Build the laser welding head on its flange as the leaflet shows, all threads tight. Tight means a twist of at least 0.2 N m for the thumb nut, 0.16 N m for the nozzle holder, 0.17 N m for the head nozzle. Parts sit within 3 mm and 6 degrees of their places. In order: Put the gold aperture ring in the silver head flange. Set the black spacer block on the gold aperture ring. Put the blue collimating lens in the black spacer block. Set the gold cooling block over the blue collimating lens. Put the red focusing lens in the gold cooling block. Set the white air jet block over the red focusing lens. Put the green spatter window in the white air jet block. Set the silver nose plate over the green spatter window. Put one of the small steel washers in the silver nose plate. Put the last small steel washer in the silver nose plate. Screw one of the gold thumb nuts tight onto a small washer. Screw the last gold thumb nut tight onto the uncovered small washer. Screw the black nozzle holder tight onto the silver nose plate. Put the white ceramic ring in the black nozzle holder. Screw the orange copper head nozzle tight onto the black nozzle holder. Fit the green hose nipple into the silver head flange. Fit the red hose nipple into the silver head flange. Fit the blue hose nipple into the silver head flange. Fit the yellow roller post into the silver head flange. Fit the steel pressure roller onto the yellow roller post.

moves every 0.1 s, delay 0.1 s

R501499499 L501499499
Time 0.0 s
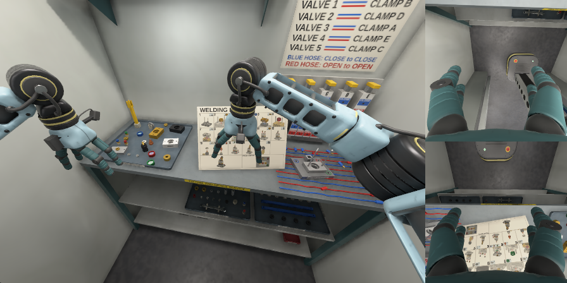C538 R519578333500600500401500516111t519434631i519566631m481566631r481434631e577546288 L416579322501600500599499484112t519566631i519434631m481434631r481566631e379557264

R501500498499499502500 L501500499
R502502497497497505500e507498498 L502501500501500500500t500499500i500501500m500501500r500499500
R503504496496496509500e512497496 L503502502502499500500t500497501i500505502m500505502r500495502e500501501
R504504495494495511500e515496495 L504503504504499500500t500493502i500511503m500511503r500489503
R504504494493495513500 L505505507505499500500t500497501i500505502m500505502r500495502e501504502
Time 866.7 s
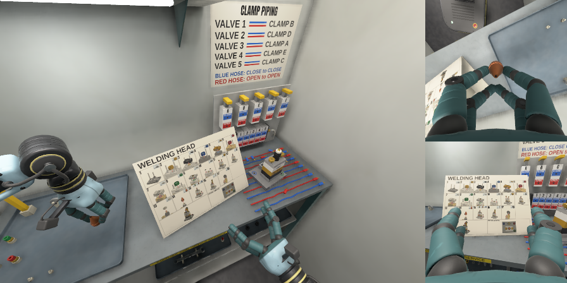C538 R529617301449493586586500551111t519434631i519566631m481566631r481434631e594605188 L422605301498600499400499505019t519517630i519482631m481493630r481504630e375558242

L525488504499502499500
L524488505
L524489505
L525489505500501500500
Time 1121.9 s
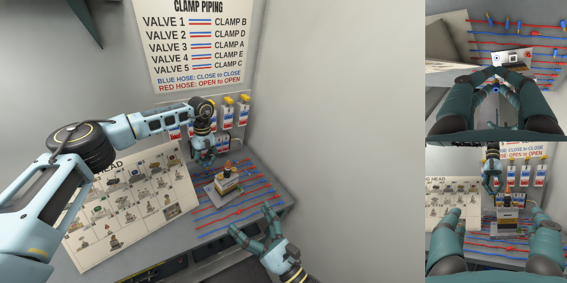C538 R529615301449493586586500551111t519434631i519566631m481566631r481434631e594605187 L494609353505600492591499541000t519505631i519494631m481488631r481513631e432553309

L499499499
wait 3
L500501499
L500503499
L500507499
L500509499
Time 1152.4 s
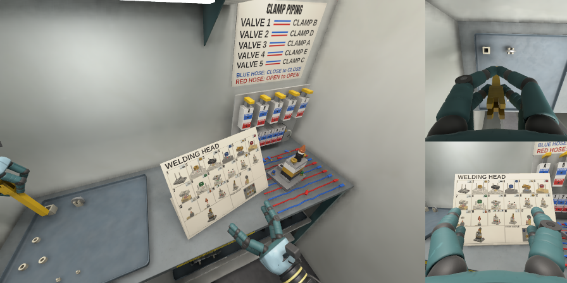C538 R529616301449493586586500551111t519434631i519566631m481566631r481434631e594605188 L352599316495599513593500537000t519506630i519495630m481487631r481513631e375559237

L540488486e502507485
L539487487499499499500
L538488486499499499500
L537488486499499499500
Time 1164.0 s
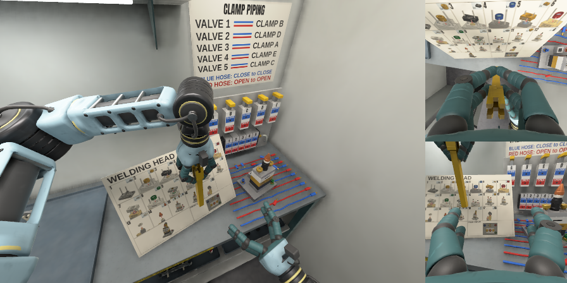C538 R529617301449493586586500551111t519434631i519566631m481566631r481434631e593605187 L489582316493599513586500551000t519506630i519495630m481487631r481513631e418540303

hold
B501498500
B502497500
B502495500
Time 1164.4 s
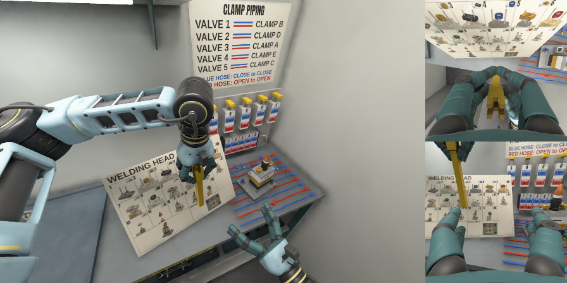C538 R529617301449493586586500551111t519434631i519566631m481566631r481434631e593605188 L489582317493599513586500551000t519506630i519495630m481487631r481513631e418540303

B503494500
B504493500
B504492499
B504491499
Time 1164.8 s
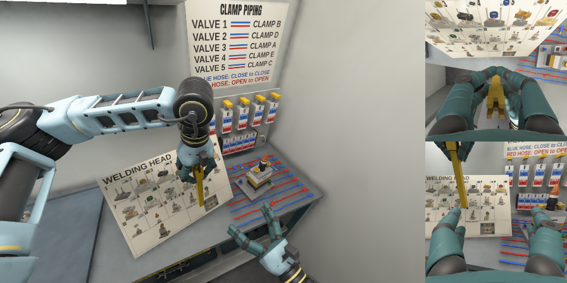C538 R529617301449493586586500551111t519434631i519566631m481566631r481434631e593605187 L489582317493599513586500551000t519506630i519495630m481487631r481513631e418540303

B505491500
B505491500
B504491500
B504491500
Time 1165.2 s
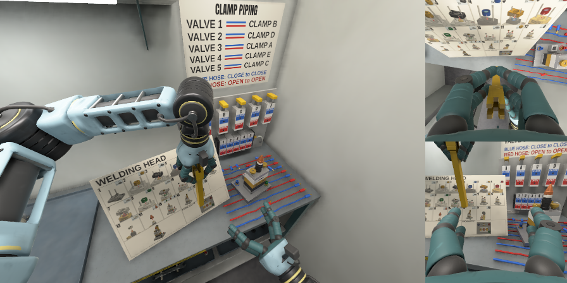C538 R529617301449493586586500551111t519434631i519566631m481566631r481434631e593605187 L489582316493599513586500551000t519506630i519495630m481487631r481513631e418540303

B505491500
B504492499
B503493499
B503494500
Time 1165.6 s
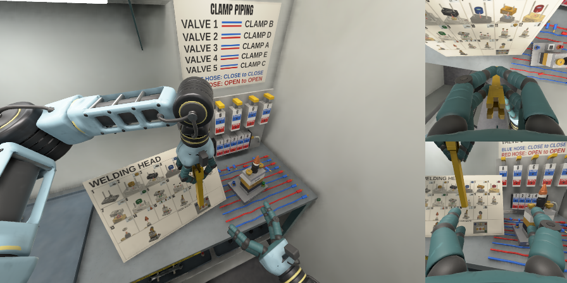C538 R529617301449493586586500551111t519434631i519566631m481566631r481434631e593605187 L489582316493599513586500551000t519506630i519495630m481487631r481513631e418540303

B503495500
B502497500
hold
B500499500
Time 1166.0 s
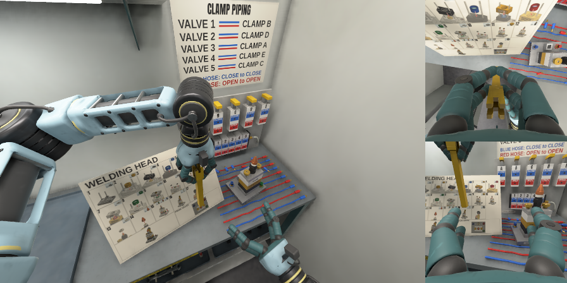C538 R529617301449493586586500551111t519434631i519566631m481566631r481434631e593605187 L489582316493599513586500551000t519506630i519495630m481487631r481513631e418540303

B501498500
B501497500
B502496500
B503495500
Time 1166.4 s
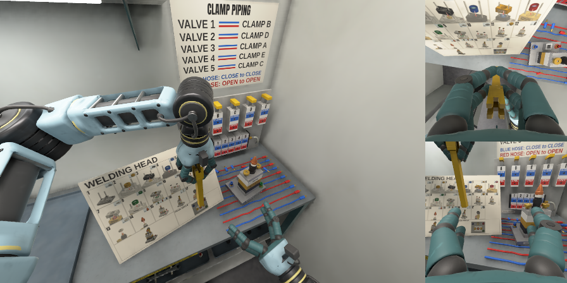C538 R529617301449493586586500551111t519434631i519566631m481566631r481434631e594605188 L489582317493599513586500551000t519506630i519495630m481487631r481513631e418540303

B504493500
B504492500
B504492500
B504491499
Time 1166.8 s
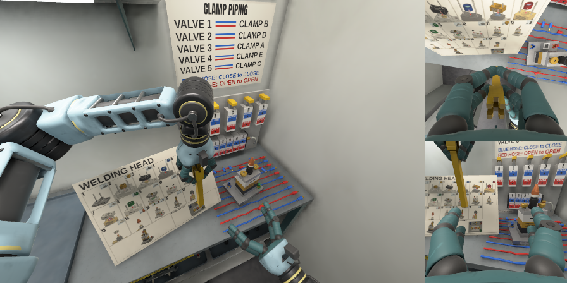C538 R529617301449493586586500551111t519434631i519566631m481566631r481434631e593605187 L489582317493599513586500551000t519506630i519495630m481487631r481513631e418540303

B504491499
B505491500
B505491500
B504491500
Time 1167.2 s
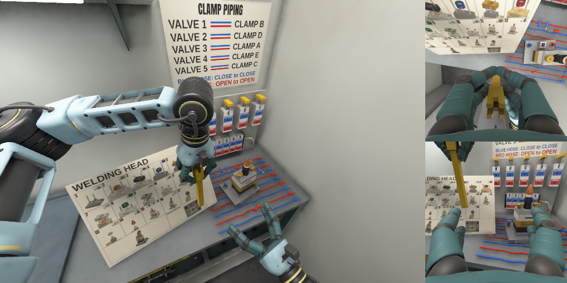C538 R529617301449493586586500551111t519434631i519566631m481566631r481434631e593605188 L489582317493599513586500551000t519506630i519495630m481487631r481513631e418540303

B504492500
B504493500
B503494500
B502495500
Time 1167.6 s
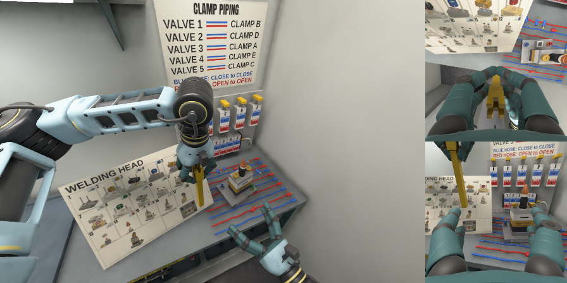C538 R529617301449493586586500551111t519434631i519566631m481566631r481434631e593605187 L489582316493599513586500551000t519506630i519495630m481487631r481513631e418540303

hold
B501499500
B501499500
B501498500
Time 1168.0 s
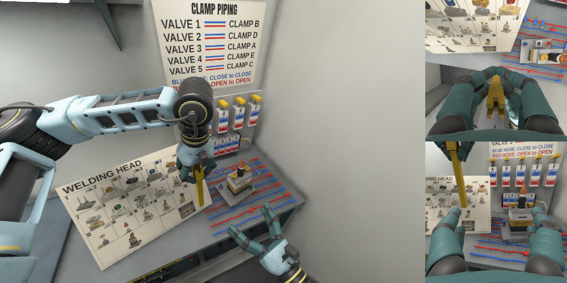C538 R529617301449493586586500551111t519434631i519566631m481566631r481434631e593605187 L489582317493599513586500551000t519506630i519495630m481487631r481513631e418540303

B501497499
B502496499
B503494500
B504493500
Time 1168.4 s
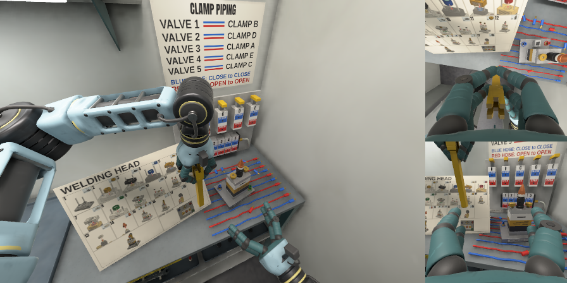C538 R529617301449493586586500551111t519434631i519566631m481566631r481434631e593605187 L489582317493599513586500551000t519506630i519495630m481487631r481513631e418540303

B504492500
B504491500
B504491500
B505491499
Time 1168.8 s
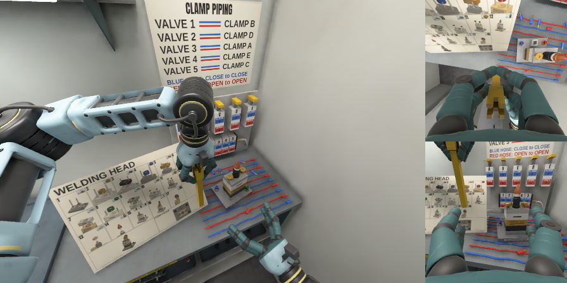C538 R529617301449493586586500551111t519434631i519566631m481566631r481434631e593605187 L489582317493599513586500551000t519506630i519495630m481487631r481513631e418540303

B505491499
B505491500
B504491500
B504492500
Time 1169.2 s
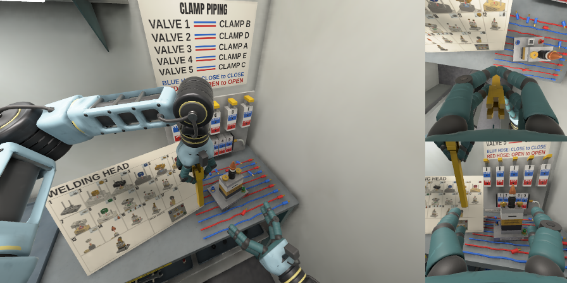C538 R529617301449493586586500551111t519434631i519566631m481566631r481434631e593605187 L489582317493599513586500551000t519506630i519495630m481487631r481513631e418540303

B503493500
B503495500
B502496500
hold
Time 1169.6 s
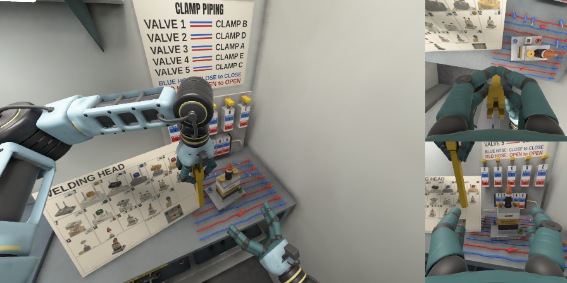C538 R529617301449493586586500551111t519434631i519566631m481566631r481434631e593605187 L489582316493599513586500551000t519506630i519495630m481487631r481513631e418540303

B500499500
B501499500
B502497500
B503495500
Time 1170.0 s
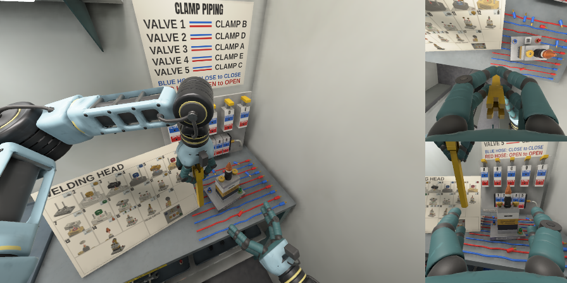C538 R529617301449493586586500551111t519434631i519566631m481566631r481434631e594605188 L489582317493599513586499551000t519506630i519495630m481487631r481513631e419540304

R501500500 B503493499
B504492499
B504491500
B504491500
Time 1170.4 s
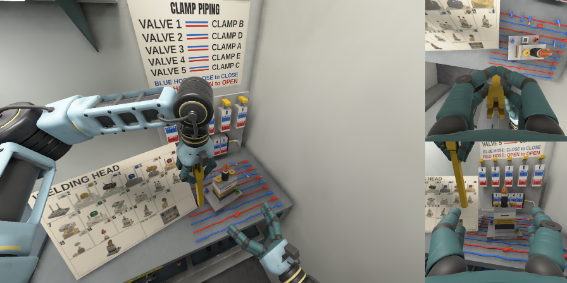C538 R529617301449493586586500551111t519434631i519566631m481566631r481434631e593605188 L489582317493599513586500551000t519506630i519495630m481487631r481513631e418540303

B504492500
B503494500
B502497500
hold
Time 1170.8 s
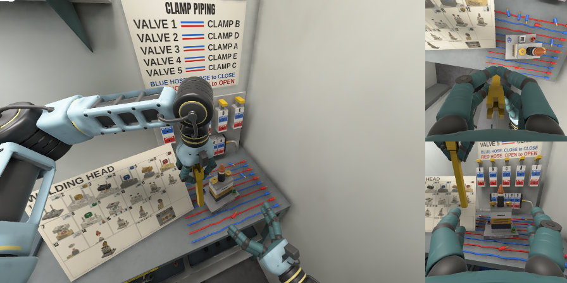C538 R529617301449493586586500551111t519434631i519566631m481566631r481434631e593605187 L489582316493599513586500551000t519506630i519495630m481487631r481513631e418540303

hold
hold
hold
hold
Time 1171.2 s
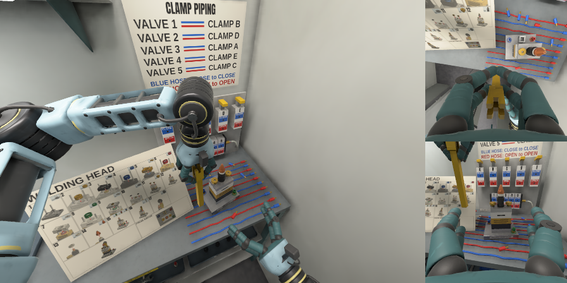C538 R529617301449493586586500551111t519434631i519566631m481566631r481434631e594605188 L489582317493599513586500551000t519506630i519495630m481487631r481513631e418540303

L500500501
L500500502
L499501505
L499501508
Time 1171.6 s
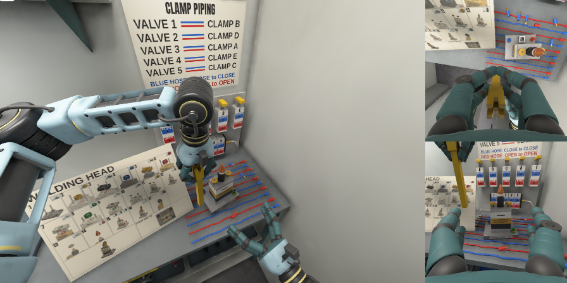C538 R529617301449493586586500551111t519434631i519566631m481566631r481434631e593605188 L489582318493599513586500551000t519506630i519495630m481487631r481513631e418541303

L499501512500499500500
L499501515
L500501518
L500501521500499500500
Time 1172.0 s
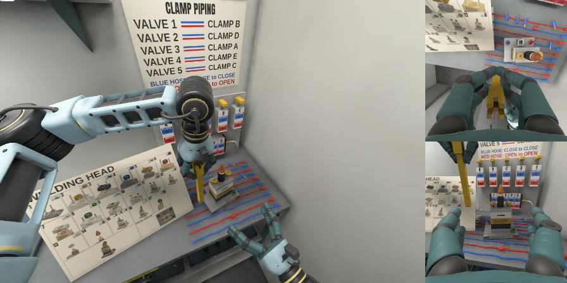C538 R529617301449493586586500551111t519434631i519566631m481566631r481434631e593605187 L489583322493599512586500552000t519506630i519495630m481487631r481513631e419541304

L500501523
L500501523
L500502523500499500500
L499503522
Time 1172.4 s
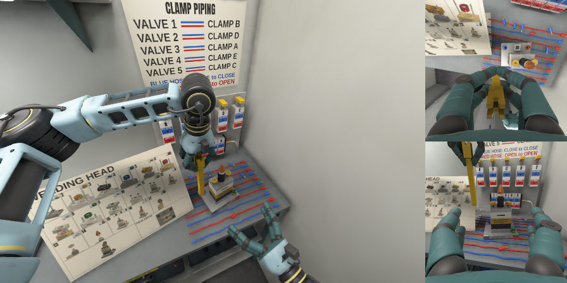C538 R529617301449493586586500551111t519434631i519566631m481566631r481434631e593605187 L489583329492599512585500553000t519506630i519495630m481487631r481513631e420542304

L498504522
L498506522501499500500
L497507522
L498509522501499499500
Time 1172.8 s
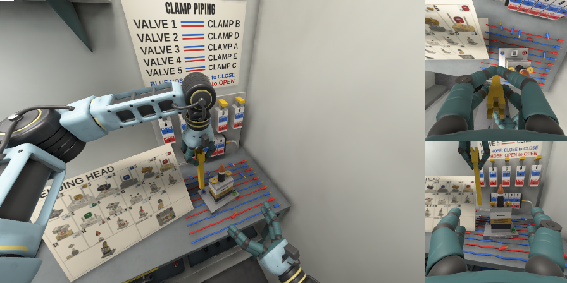C538 R529617301449493586586500551111t519434631i519566631m481566631r481434631e593605187 L489586338492599512584500554000t519506630i519495630m481487631r481513631e422543305

L498509521
L499510521500499500500
L500510520500499500500
L501510519
